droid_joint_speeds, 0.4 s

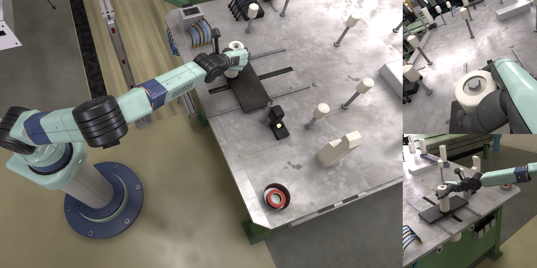R joints -12 58 58 74 132 -9 -114, 493 622 969, -31 77 -56, 92 39 3, 23, tips 16 22 122, 20 57 122, 4 64 123, -13 71 121, -28 74 109. Camera 660 -121 1739, -16 42 -90, 91 42 4

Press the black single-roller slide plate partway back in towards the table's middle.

[-0.03, 0.05, 0.04, -0.08, -0.01, -0.05, -0.04, 0.92, 0.000, 0.000, 0.000, 0.000, 0.000, 0.000, 0.000, 0.000, 0.000, 0.000, -0.004, -0.002, 0.000, -0.002, 0.000]
